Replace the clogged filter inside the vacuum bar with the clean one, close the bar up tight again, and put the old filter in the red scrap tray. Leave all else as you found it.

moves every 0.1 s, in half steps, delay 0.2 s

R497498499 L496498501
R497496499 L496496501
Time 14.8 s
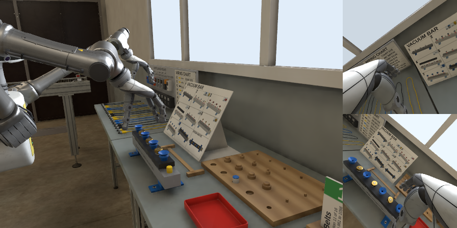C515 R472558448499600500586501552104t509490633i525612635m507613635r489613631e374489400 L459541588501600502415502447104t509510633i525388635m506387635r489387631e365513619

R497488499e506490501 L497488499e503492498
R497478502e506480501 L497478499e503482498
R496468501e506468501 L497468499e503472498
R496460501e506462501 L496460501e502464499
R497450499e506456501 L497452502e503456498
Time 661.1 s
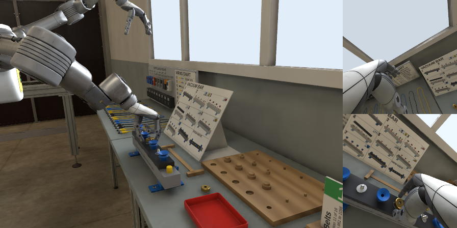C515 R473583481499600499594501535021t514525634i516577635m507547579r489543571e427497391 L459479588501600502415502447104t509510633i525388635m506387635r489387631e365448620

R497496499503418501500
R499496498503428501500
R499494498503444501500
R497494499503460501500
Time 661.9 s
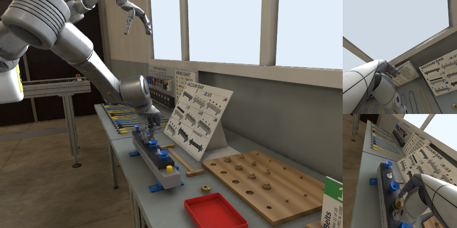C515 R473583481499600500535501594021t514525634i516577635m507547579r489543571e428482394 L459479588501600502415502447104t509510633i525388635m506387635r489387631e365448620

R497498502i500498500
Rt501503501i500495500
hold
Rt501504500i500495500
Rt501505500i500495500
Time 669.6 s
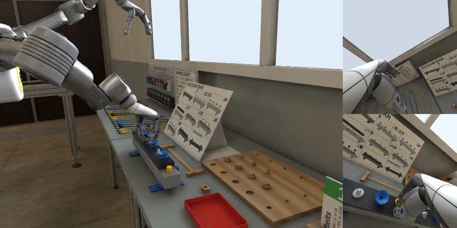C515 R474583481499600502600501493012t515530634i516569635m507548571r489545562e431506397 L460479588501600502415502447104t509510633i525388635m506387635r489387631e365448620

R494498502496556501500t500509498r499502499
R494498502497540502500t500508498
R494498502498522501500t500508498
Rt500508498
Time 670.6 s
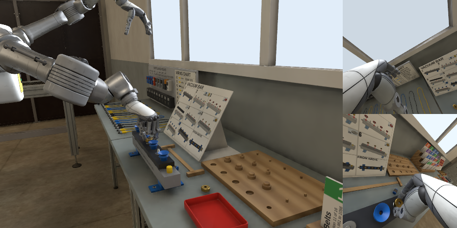C515 R474583481500600502586501449012t515530634i516569635m507549568r488547560e437517406 L459479588501600502415502447104t509510633i525388635m506387635r489387631e365448620

Rt500507498i502490497
Rt500503499i501496499
Rt500499500i499500500
Ri499501500
Rt500499500
Rt500499500i500500499
Rt499497500i500502500
Rt499495500i500506500m500500502r500499503
Rt499497500m500498507r500499505
R498498501m500498508r500499506
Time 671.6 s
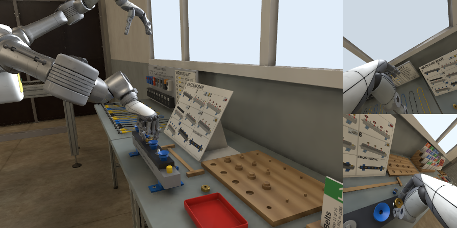C515 R474583481500600502586501449017t515528634i516573636m507549568r488547560e437517406 L459479588501600502415502447104t509510633i525388635m506387635r489387631e365448620

R498498501500498500500i500500499m499499508r500499506
R496498501498488501500i500499500m499500506r501499505
R496498501498472501500m500500502r501498504
R496500501500454500500m500500502
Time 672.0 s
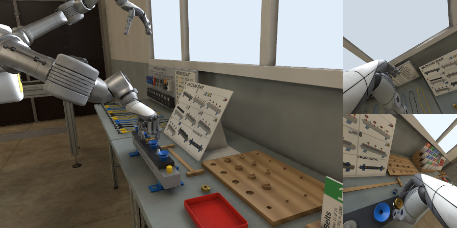C515 R474583481500600502587501451021t514525634i516577635m507547577r489545568e437516406 L459479588501600502415502447104t509510633i525388635m506387635r489387631e365448620

R496498501502438499500
R496498501502424499500r500500501
R497498499500414500500
R497498499502408499500e470422460
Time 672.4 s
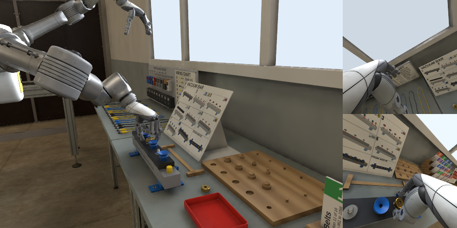C515 R473584481499600501599501484021t514525634i516577636m507546579r490543571e432508398 L459479588501600502415502447104t509510633i525388635m506387635r489387631e365448620

R497496499503404501500
R497494499503404501500
R499494498503406501500
R499496498503414501500
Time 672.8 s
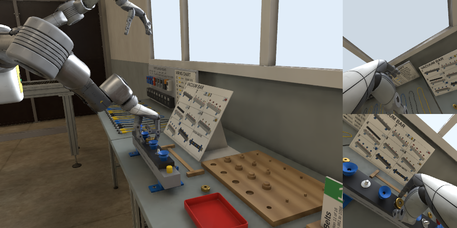C515 R473584481498600499588502547021t514525634i516577636m507546579r489544571e426494391 L459479588501600502415502447104t509510633i525388635m506387635r489387631e365448620

R500496500503426501500
R499494503503442501500
R498494501503456501500
R496494501500476500500
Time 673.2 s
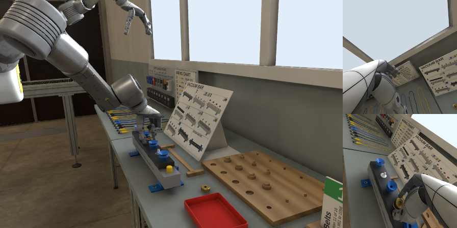C515 R473584481499600499549502587021t514525634i516577636m507546579r489544571e427485393 L459479588501600502415502447104t509510633i525388635m506387635r489387631e365448620

R496496501500490500500
hold
hold
Rt500501500i500497499
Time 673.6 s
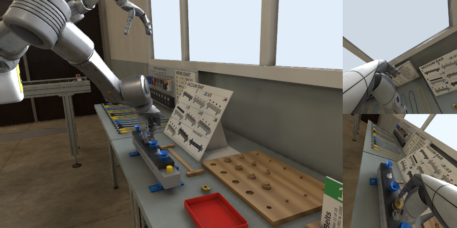C515 R473583481499600499534501594021t514525634i516577636m507546579r489544571e429482394 L459479588501600502415502447104t509510633i525388635m506387635r489387631e365448620

Rt501504500i500494499
Ri500494500
Rt501504500
Rt500499500i500496500
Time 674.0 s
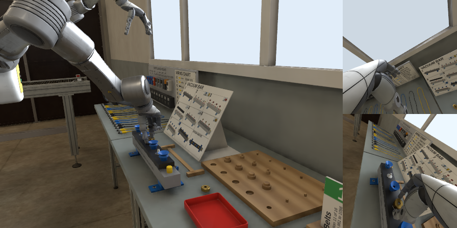C515 R473583481499600499534501594016t515528634i516573635m507546579r489544571e429482394 L459479588501600502415502447104t509510633i525388635m506387635r489387631e365448620

Ri501494500
hold
Rt500503500i500498499
Rt501508499i501494498m500500498r500500498
Rt500506499i500496498m500500496r500500497
R496498501500502500500t500506499i500495499r500500497
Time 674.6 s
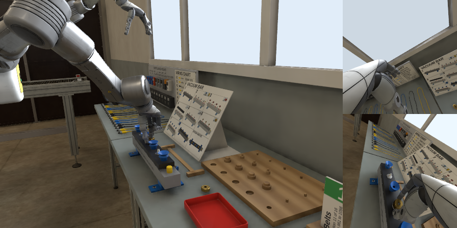C515 R473583481499600499534501594014t515528634i517569635m507547579r489544571e429482394 L459479588501600502415502447104t509510633i525388635m506387635r489387631e365448620

R496498501500514500500t500505499i500494499m500500497r500500497
R497498502500528500500t500505499m500500497r500500497
R496498501500546500500t500506499i501493498m500500497r500500497
R496500501500562500500t500508499i501492498m500500497r500500497
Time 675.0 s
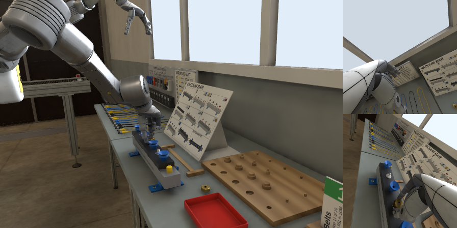C515 R473583481498600499543502590013t515528634i516569636m507547575r489544567e428484393 L459479588501600502415502447104t509510633i525388635m506387635r489387631e365448620

R497500499501576497500t500509498i501491497m500500497r500501497
R497498499501586497500t500509498i501490497m500500497r500501497
R497500499501592497500t500510497i502488496m500501497e515558511
R497500499500596500500t500510497r500501498
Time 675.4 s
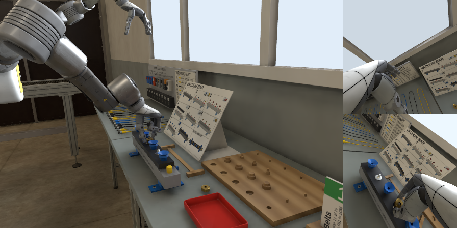C515 R473583481498600500581501558012t515530634i516569635m507547571r489545563e426492391 L459479588501600502415502447104t509510633i525388635m506387635r489387631e365448620

R497500499500596500500t500509498i502489497m500501498
R496498501497592499500t500510498r499501499
R494498502496584501500t499510498i501489497m500501499r499501499e541572556
R494500502496574501500t499510498i501488497
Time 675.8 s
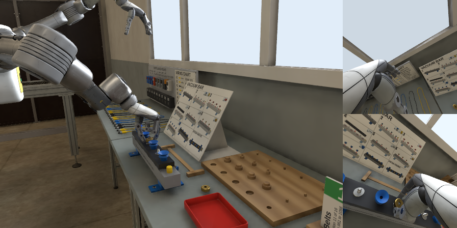C515 R474583481499600502600501495012t515530634i517568635m507548568r489546561e431506396 L459479588501600502415502447104t509510633i525388635m506387635r489387631e365448619

R494500502496560501500t499509498i501489497
R494498502496544501500t500509498
R494500502498524501500t499509498i502488497
R494500502t499509498
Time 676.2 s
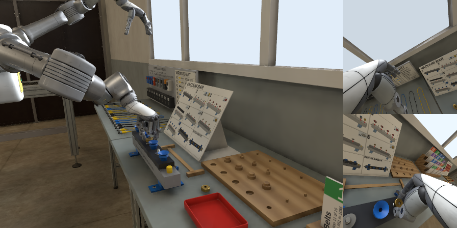C515 R474583481500600502588501453012t515531634i516569636m507549568r488546560e436516405 L459479588501600502415502447104t509510633i525388635m506387635r489387631e365448620

R494498502498502501500t499509498
Rt499509498
Rt499508498
R494500502t499507498i501490497
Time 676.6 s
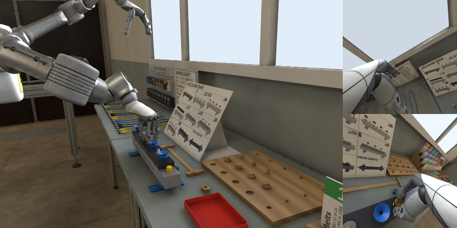C515 R474583481500600502586501449012t515531634i517569636m507549568r488546560e437517406 L459479588501600502415502447104t509510633i525388635m506387635r489387631e365448620

Rt499503499i500496499
Rt500499500i500501500
hold
Rt500499500
Rt500499500i500500499
Rt499497500i500502500
Rt499494500i500506500m500499503r500499503
Rt499496500i500506500m500499506r500499506
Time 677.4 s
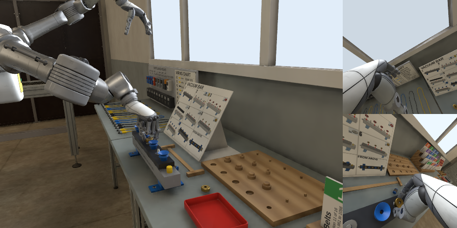C515 R473584481500600501586501449015t515529634i517573636m507549568r488546560e437517407 L459479588501600502415502447104t509510633i525388635m506387635r489387631e365448620

Ri500503499m500500506
R498496501500498500500m500500507r501499506
R498498501500486500500i500499500m500500506r501499505
R497498499500472500500m500499505r500498504
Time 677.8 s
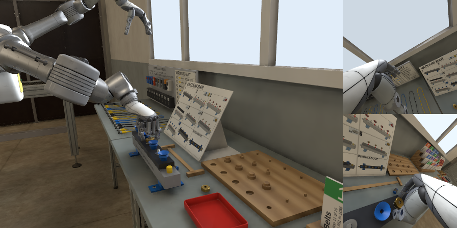C515 R473584481500600501586501449022t514525634i517578635m507548574r489545566e437517406 L459479588501600502415502447104t509510633i525388635m506387635r489387631e365448620

R496498498500454500500r500499502e486462469
R496498498500440500500
R497496499502424499500
R497496499502414499500
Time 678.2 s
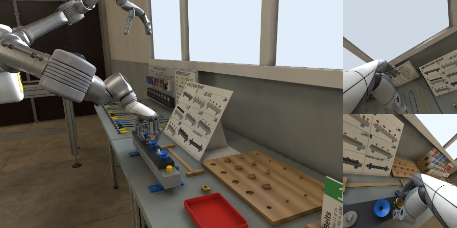C515 R473584481499600500596501471021t514525634i517577635m507547580r489543571e434510401 L459479588501600502415502447104t509510633i525388635m506387635r489387631e365449619

R496496498503406501500r500500501
R496496498503404501500
R497496499503404501500
R497498499503408501500e492442496
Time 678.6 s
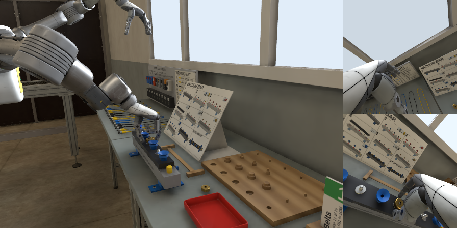C515 R473584481499600499595502532021t514525634i517577635m507547580r489543571e427497392 L459479588501600502415502447104t509510633i525388635m506387635r489387631e365449619

R499498498503416501500
R500496500503426501500
R498496501503440501500
R498494501503456501500
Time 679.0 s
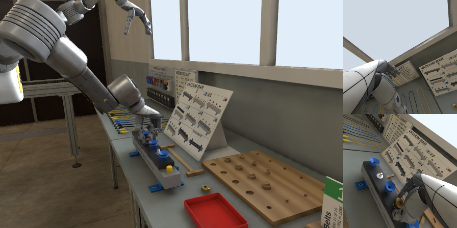C515 R473584481499600499558502581021t514525634i517577635m507547580r489543572e427486392 L459479588501600502415502447104t509510633i525388635m506387635r489387631e365449620

R496494501500476500500
hold
R496498501
hold
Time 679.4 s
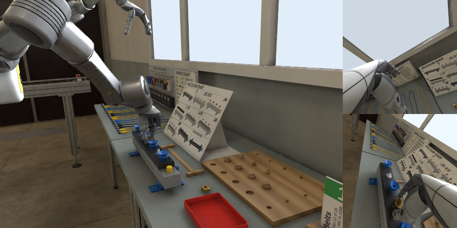C515 R473583481499600499535501594021t514525634i517577635m507547580r489543572e429482395 L459479588501600502415502447104t509510633i525388635m506387635r489387631e365449620

Rt500501500i499499500
Rt501504500i500495500
Ri500495500
Rt501504500i500495500
Rt501503500i500495500
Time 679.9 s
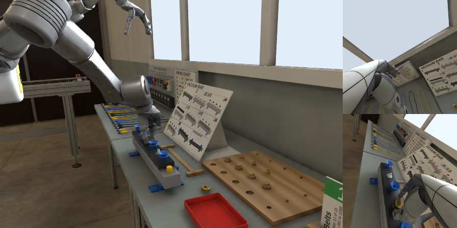C515 R473583481499600499535501594018t515527634i516575636m507547580r489543572e429482395 L459479588501600502415502447104t509510633i525388635m506387635r489387631e365449620

Rt500499500i500495500
Ri500494500
Rt500504500i500496499r500500499
Rt501509498i501492497m500500498r500500497
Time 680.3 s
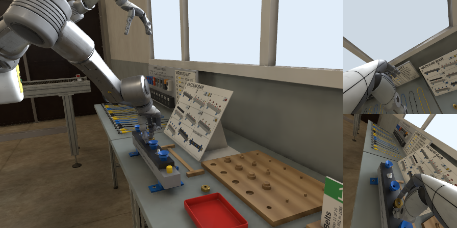C515 R473583481499600499535501594015t515527634i516569636m507547580r489543572e429482395 L459479588501600502415502447104t509510633i525388635m506387635r489387631e365449620

Rt501512497i502489496m500500496
Rt501511497r500500497
R496498501500512500500t501511498i502488497m500500497r500500497
R496498501500528500500t501511498m500500497r500500497
R496498501500546500500t500511498m500500497r500500497
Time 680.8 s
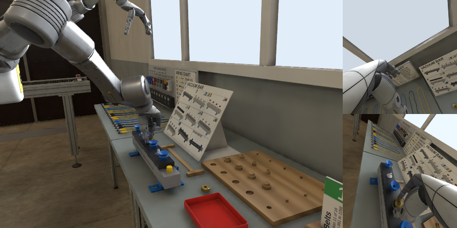C515 R473584481499600499537501593012t515530634i517569635m507547576r489543568e429482394 L459479588501600502415502447104t509510633i525388635m506387635r489387631e365448620

R494498502500562500500t501511498m500500497r500501497
R494498502502576499500t501511497m500500497r500501497
R496498501501586497500t500510497m500500497r500501497
R497498502501594497500t500510498i501489497m500500497r500501497
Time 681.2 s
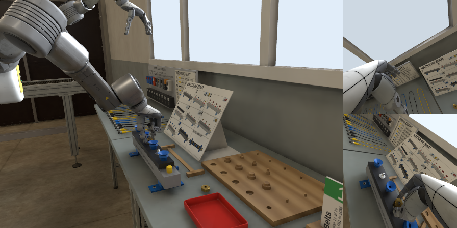C515 R473583481498600499571502570012t515531634i517569636m507547572r489544564e426489391 L459479588501600502415502447104t509510633i525388635m506387635r489387631e365448620

R497498502499596498500t500509498m500501497
R496498501499596498500t500510497i501488496r500501499e536572538
R494498502497592499500t500510497r500502499
R494498502497584499500t501510498i502489497
